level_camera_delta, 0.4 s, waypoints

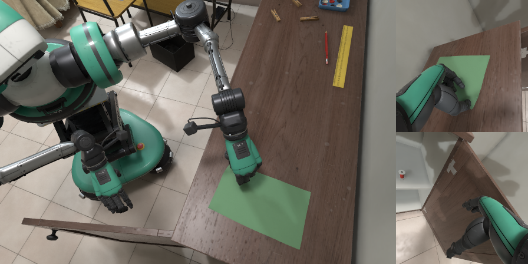R -309 753 205, 0 100 0, 42 0 -91, 96, tips 15 -12 123, 21 106 124, 4 106 125, -13 107 122, -28 104 102. L 53 638 212, 0 100 -2, -33 2 94, 17, tips 14 -22 125, 15 -66 125, 6 -43 74, -10 -40 66, -21 -39 60. Camera 1454, -7 88 48, 100 8 0

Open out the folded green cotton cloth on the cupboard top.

R500500500 L502502497500500500491t500492500i500504500m500500501r500500500l500500500
